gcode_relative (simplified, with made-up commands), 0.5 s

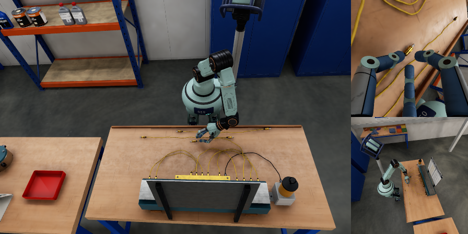R 370 -30 50, 10 -76 -64, -82 -43 38, 20, tips 0 -18 147, 16 9 147, -15 9 147. Base. Camera 1204 -18 1310, -62 -11 -78, -6 99 -10

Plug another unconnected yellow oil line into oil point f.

G91 G1 X0.5 Y-36.2 Z-21.4 A0.5 B0.1 C-0.3 S20.1
